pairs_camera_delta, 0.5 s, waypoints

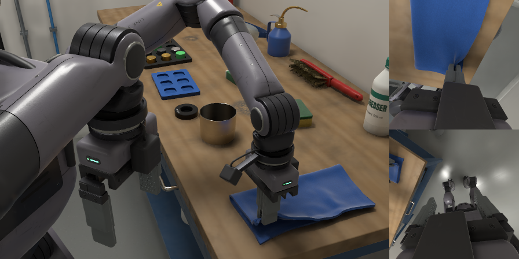R -85 101 550, 2 85 53, -45 48 -75, 94. L 132 154 777, 3 85 53, 40 48 -78, 4. Camera 1464, -2 -85 -53

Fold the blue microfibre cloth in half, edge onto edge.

R: position x=+0 y=+0 z=+0 | L: position x=-3 y=+0 z=-2 rotation rx=+0.5 ry=-0.3 rz=+0.4 grip=+16
